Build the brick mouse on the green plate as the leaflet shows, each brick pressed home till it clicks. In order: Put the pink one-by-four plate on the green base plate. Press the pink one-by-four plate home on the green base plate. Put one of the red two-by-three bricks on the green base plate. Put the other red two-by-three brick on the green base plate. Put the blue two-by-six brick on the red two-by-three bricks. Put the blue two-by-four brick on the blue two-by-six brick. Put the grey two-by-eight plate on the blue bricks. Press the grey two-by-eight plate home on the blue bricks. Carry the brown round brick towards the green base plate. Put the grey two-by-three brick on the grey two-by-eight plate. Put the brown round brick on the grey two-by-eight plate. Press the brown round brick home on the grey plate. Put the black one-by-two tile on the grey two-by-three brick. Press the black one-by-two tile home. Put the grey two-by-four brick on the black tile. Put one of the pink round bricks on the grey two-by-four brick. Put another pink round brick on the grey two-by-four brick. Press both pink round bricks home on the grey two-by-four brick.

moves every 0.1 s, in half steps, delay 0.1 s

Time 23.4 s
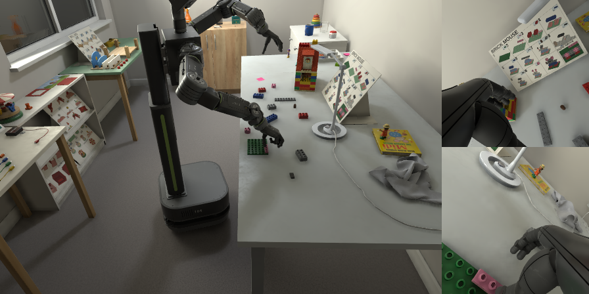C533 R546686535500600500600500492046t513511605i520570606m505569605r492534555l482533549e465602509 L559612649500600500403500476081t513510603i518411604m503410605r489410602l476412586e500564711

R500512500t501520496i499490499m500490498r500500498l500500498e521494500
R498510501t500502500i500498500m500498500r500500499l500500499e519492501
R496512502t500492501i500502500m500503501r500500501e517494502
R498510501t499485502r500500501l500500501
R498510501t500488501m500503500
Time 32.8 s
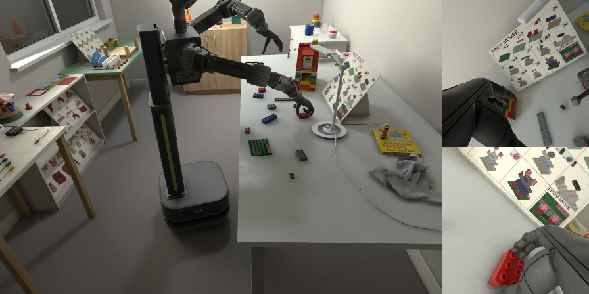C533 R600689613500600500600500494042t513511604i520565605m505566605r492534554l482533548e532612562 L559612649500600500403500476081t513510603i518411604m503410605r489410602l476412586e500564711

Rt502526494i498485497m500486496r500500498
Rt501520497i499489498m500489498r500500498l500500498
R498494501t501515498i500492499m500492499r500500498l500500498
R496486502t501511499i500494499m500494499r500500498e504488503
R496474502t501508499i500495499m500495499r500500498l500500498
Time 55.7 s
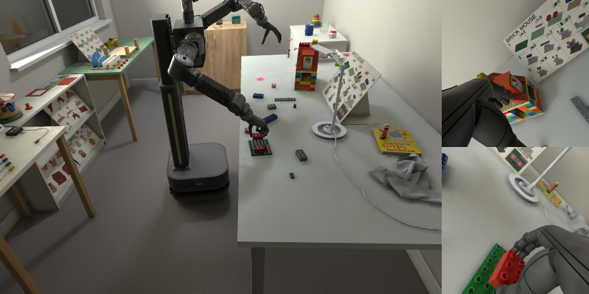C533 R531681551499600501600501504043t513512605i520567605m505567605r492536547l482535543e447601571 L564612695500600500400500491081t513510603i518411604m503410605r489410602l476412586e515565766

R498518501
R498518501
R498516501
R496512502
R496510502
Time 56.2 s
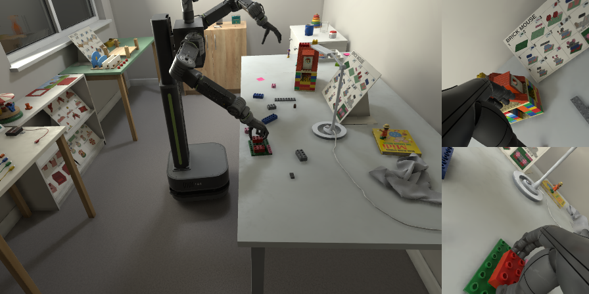C533 R531685551499600499600501506043t513512605i520567605m505567605r492536547l482535543e449602571 L564612695500600500400500491081t513510603i518411604m503410605r489410602l476412586e515565766

R497508504
hold
hold
hold
R498500501500502500500
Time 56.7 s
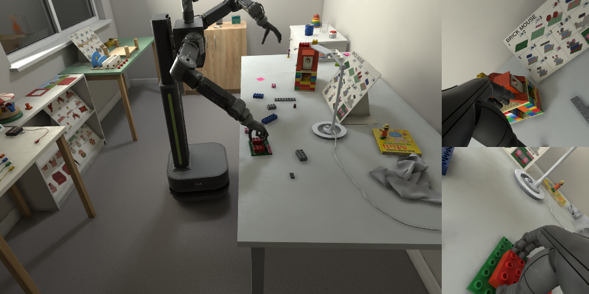C533 R530687551499600499600501506043t512512605i520567605m505567605r492536547l482535543e450602571 L564612695500600500400500491081t513510603i518411604m503410605r489410602l476412586e515565766

R498502501
R498506501
R498508501
R498512501
R498516501500502500500
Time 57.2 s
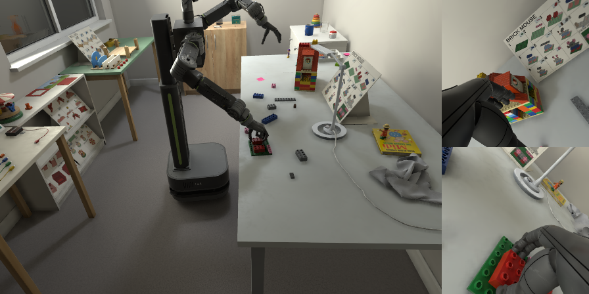C533 R531687551499600499600501505042t512512605i520566605m505566605r492536547l482535543e450602570 L564611695500600500400500491081t513510603i518411604m503410605r489410602l476412586e515565765

R498518501
R496520502500500500500t502519497
R496516502
R496514502t502521497i499492500m500492499
R498506501t502522496m500491499
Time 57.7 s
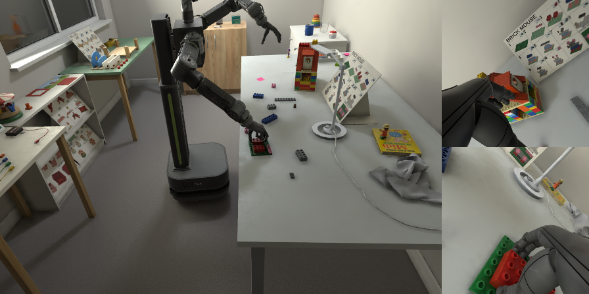C533 R531689551500600499600500504043t512511605i520566605m505566604r492536547l482535543e451603570 L564611695500600500400500491081t513510603i518411604m503410605r489410602l476412586e515565765

R497500499i500491499
R497498499t502520496i500492499
Rm500492498
Ri499493499
Rt501518497
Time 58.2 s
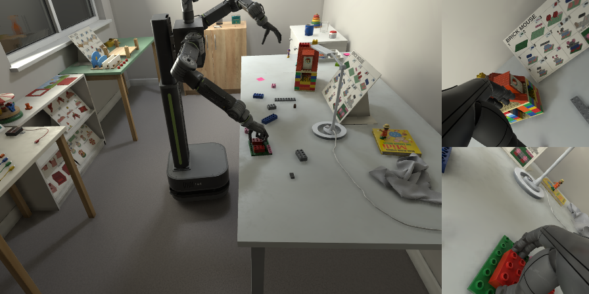C533 R531688551500600499600501505043t513511604i520566605m506566605r492536547l482535543e451603570 L564612695500600500400500491081t513510603i518411604m503410605r489410602l476412586e515565765

Rm500493498
Rt500513498i499495499m500494499
Rt500504500i500498500m500498500
Rt500499500i500501500m500501500
Rt500499500i500501500m500501500
Rt500499500i500502500m500502500
Rt500498500i500502500m500502500
Rt500494500i500506500m500505500r500499501l500500501
R499498503t500491500i500512500m500509500r500498503l500499503
Rt500493500i500512500r500499505
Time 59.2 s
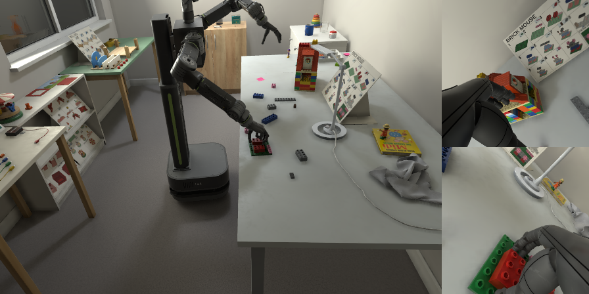C533 R531689551499600499600501505054t512506605i520572605m506572605r492535548l482535544e451603570 L564612695500600500400500491081t513510603i518411604m503410605r489410602l476412586e515565766

Ri500507500r500499504l501498503
Rt500499500i500499500l501499503
R496494502r500500502l500499503
R496490502r500500502l500500502
R497482504
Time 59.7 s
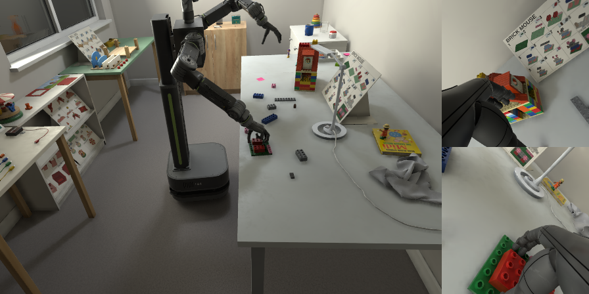C533 R531688551499600499600501505066t512500605i520579605m506578605r492534553l482533549e451603570 L564612695500600500400500491081t513510603i518411604m503410605r489410602l476412586e515565766

R501472506500502500500r500500502l500500501
R506458519500508500500
R511452537500518500500
R518462563500528500500
R527476583502536499500e505484497
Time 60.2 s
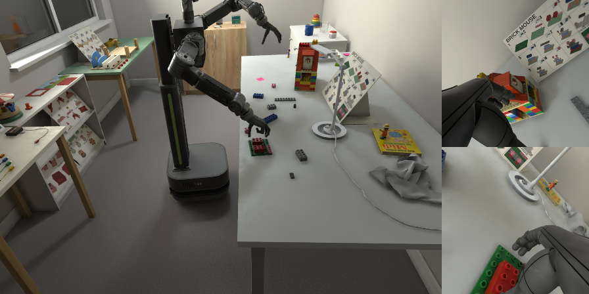C533 R532681555499600499600501498065t512500605i520578605m506578605r492534555l482533550e448599571 L564612695500600500400500491081t513510603i518411604m503410605r489410602l476412586e515565766

R535484599502542499500
R543486613502552499500
R550484626501560497500
R552480633498566496500
R553480635497566495500
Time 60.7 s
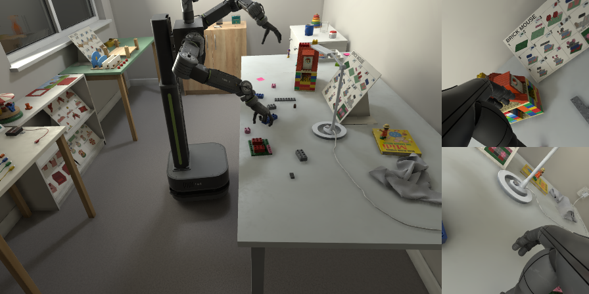C533 R540678579498600500592502462065t512500605i520578605m506578605r492534555l482533550e452599570 L564611695500600500400500491081t513510603i518411604m503410605r489410602l476412586e515565765

R549482628498560496500
R541486614501554497500e636504524
R532490592501544497500e619500531
R522492570499532498500e593496529
R510496540500518500500
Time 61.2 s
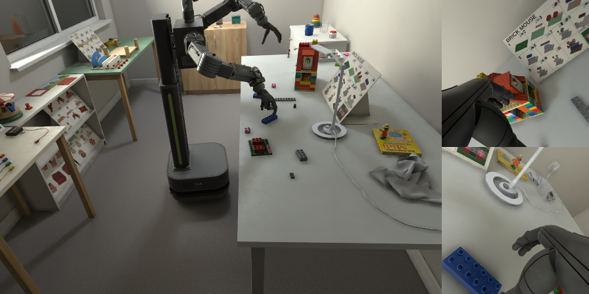C533 R550675604501600500569500427065t512500605i520578605m506578605r492534555l482533550e479601574 L564612695500600500400500491081t513510603i518411604m503410605r489410602l476412586e515564765

R503496519
hold
hold
hold
R501520506t500504500i500495500m500496500
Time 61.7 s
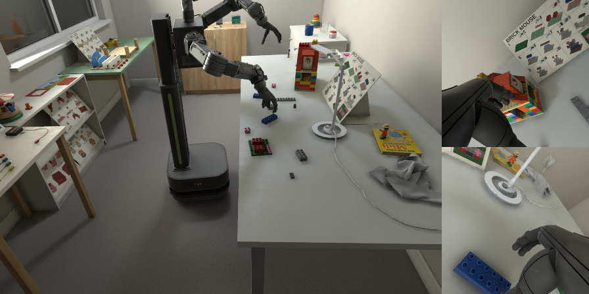C533 R551675607500600500565500424065t512500605i520578605m506578605r492534555l482533550e485601576 L564612695500600500400500491081t513510603i518411604m503410605r489410602l476412586e515564765

R505540509t500505500i500494500m500495500
R506554511498498501500i500494500m500495500
R506552511t500505500i500496500m500495500
R502546508t500503500m500498500
R501536506t501515499i499492500m499493499r500500499l500500499e522508511
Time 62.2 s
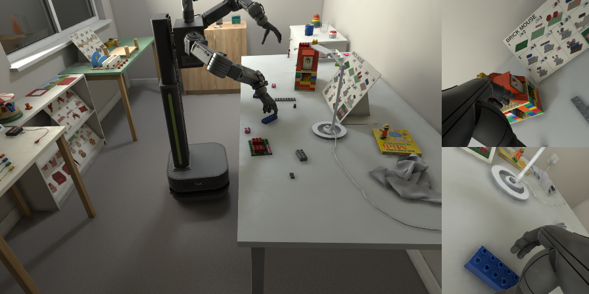C533 R553684609500600500566500424052t513506605i520571605m506571605r492534555l482533550e490603578 L564612695500600500400500491081t513510603i518411604m503410605r489410602l476412586e515564765

R499526503t500502500i500498500m500499500r499500500l501500500e519504510
R499518503i500501500
Rr500500501l500500501
hold
hold
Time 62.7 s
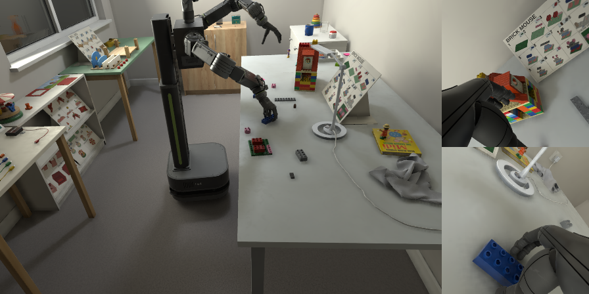C533 R553690609500600500566500424048t513509605i520570605m506570605r492534556l482533550e493605580 L564612695500600500400500491081t513510603i518411604m503410605r489410602l476412586e515564765

R498498501
hold
Rt500503500i500497500m500498500
Rt500509500i500492500m500492500
Rt500512500i500488500m500488500
Rt500504500i500498500m500499500
Rt501515497i499493499m499494499r500500498l500500498
Rt500499500i500499500m500496500r500500499l500500499
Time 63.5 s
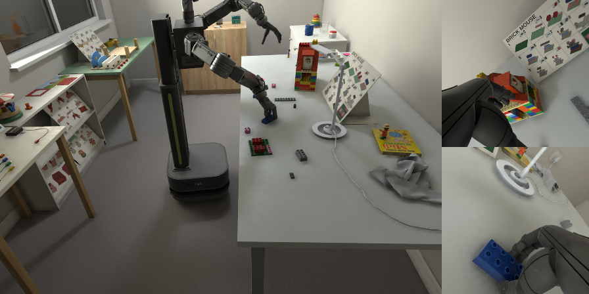C533 R553690609500600500566500424032t513518605i520562605m506562605r492534556l482533550e493605580 L564612695500600500400500491081t513510603i518411604m503410605r489410602l476412586e515564765

Rt501510498i500493499m500494499
Rt502524492i499486497m500488496r500500498l500501498
Rt504536484i498482494m499485493l501500498
Rt503532486i498484495m499486494r500500498l501501498
Rt503531488i498483495m499485495r500500498l501500498
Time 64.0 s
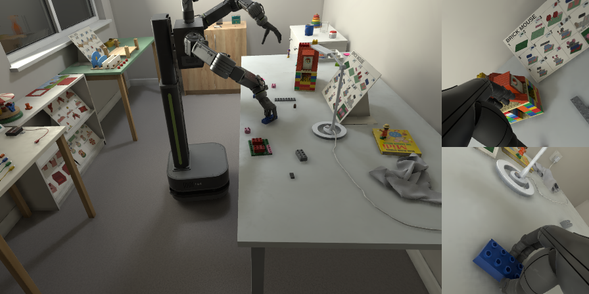C533 R553690609500600500566500424026t513521604i520559605m505559605r492534553l482533548e493605580 L564612695500600500400500491081t513510603i518411604m503410605r489410602l476412586e515564765

Rt503528489i498484495m499486495r500500498
R498496501t503524491i499486496m500488496r500500498l500500498
R498488501t502519494i499489497m500490497r500500498l500500498
R498480501t502516496i500491498m500492498r500500498
R498468501t501513497i499492499m499494499r500500498l500501498
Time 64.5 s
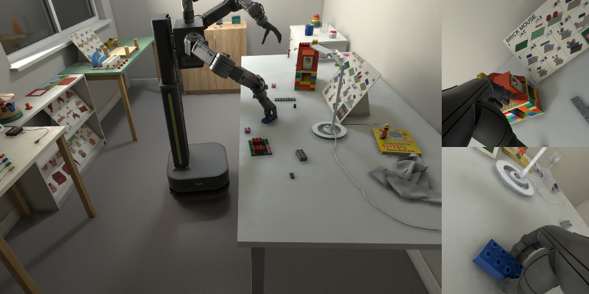C533 R553689609500600500566500424026t513520604i520559605m506559605r492534550l482533545e493605580 L564612695500600500400500491081t513510603i518411604m503410605r489410602l476412586e515564765

R498458501t501511498i499494499r500501498
R496448502t501511498m500495499
R496446502t501511498l500501499
R498460501t501513497m500495498r499501499
R498480501
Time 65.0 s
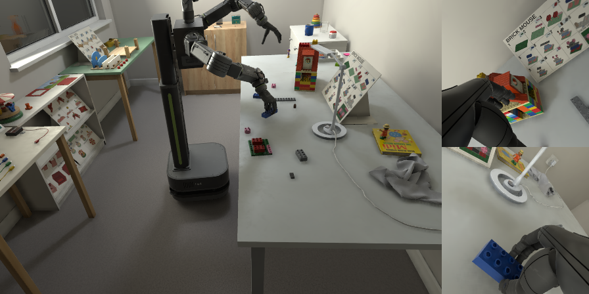C533 R553678609500600500566500424027t512519605i520559605m505559605r492535547l482535543e489602578 L564612695500600500400500491081t513510603i518411604m503410605r489410602l476412586e515564765

Rt501514497r500501499
Rt502515496i500493498m500494498r500501500
Rt502517496i499492498m500493498
R496498497500498500500t502517495i499491498
R489496476500490500500t502518495m500492497
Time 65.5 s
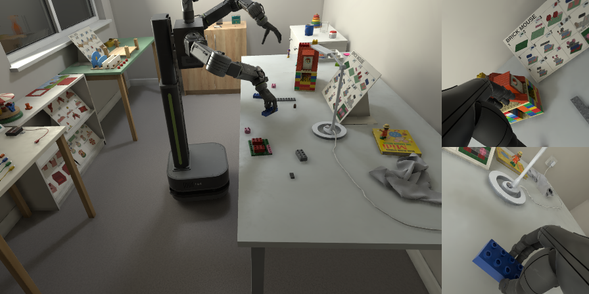C533 R553678609500600500566500424027t513520605i520559605m505559605r492536547l482535542e489602577 L564612695500600500400500491081t513510603i518411604m503410605r489410602l476412586e515564765

R481496449500480500500
R470496416500468500500i499490498
R465498394502458499500t501518495
R461496378501452497500
R458496372501448497500
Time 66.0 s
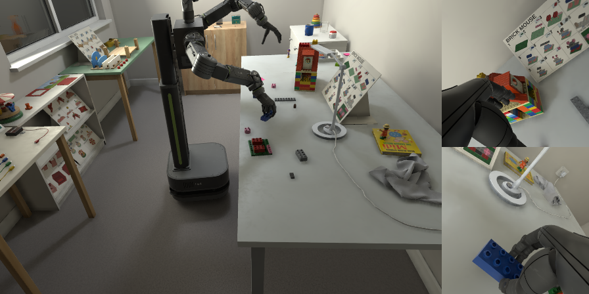C533 R547678591499600501582501443027t513520604i520559606m506559605r492536547l482535542e467601571 L564612695500600500400500491081t513510603i518411604m503410605r489410602l476412586e515564765

R456494369499448498500t501517496i499491498e390496494
R455494370500448500500e413492499
R458494375501450497500e442488502
R461492378501452497500t502515496i499492498m499493498e469484501
R465492385498456496500t502514496m499494498e487494500
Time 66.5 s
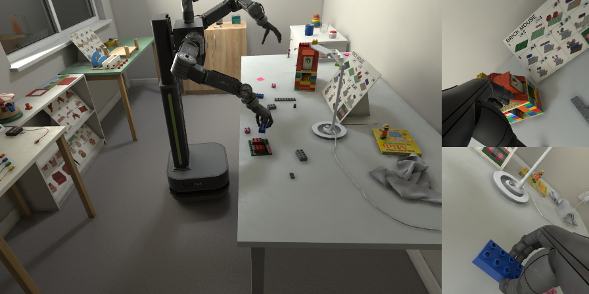C533 R539677565499600502597502476027t512520605i520559606m506559605r492536547l482535542e451599570 L564611695500600500400500491081t513510603i518411604m503410605r489410602l476412586e515564766

R467494393498460496500t501513496i500493498
R474500414498466496500t501514496
R480510438498472496500t501517496i499491498m500493498
R488514465499482498500t502522493i499489497m500490497
R494512485t502524493i498488497
